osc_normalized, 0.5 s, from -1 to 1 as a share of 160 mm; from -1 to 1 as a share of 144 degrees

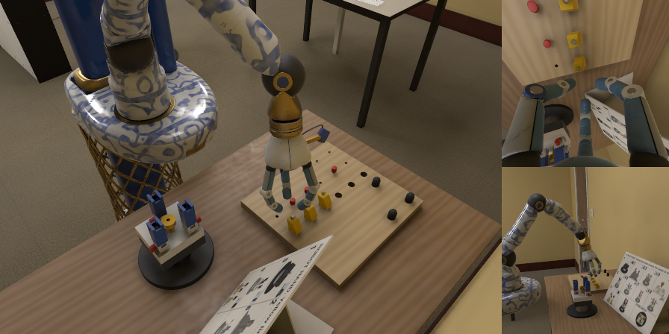R 552 46 122, 26 -14 -96, 76 -58 29, 35, tips 0 -25 146, 22 13 147, -22 13 147. Base. Camera 873 -322 704, -54 45 -71, 66 75 -2

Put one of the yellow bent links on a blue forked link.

[0.061, 0.068, -0.174, 0.083, -0.016, -0.122, 0.51, 0.000, 0.000, 0.000, 0.000, 0.000, 0.000, 0.000, 0.000, 0.000, 0.000, 0.000, 0.000]
